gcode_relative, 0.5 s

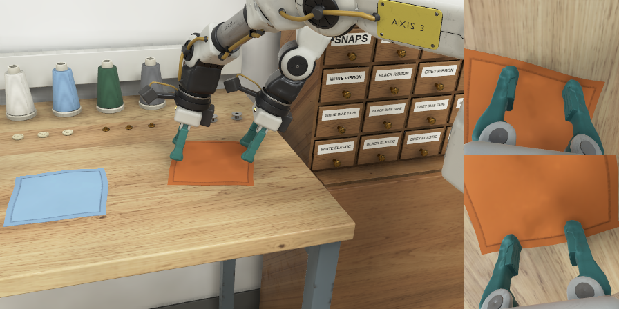R 517 -6 33, 35 21 -91, 50 -86 0, 48. L 635 62 34, 23 13 -96, 50 -87 0, 49. Camera 130 801 489, 41 -78 -47, -88 -48 3

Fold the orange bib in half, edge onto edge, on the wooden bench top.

T1 G91 G1 X-1.3 Y0.3 Z-6.1
T2 G91 G1 X-2.2 Y0.6 Z-6.5
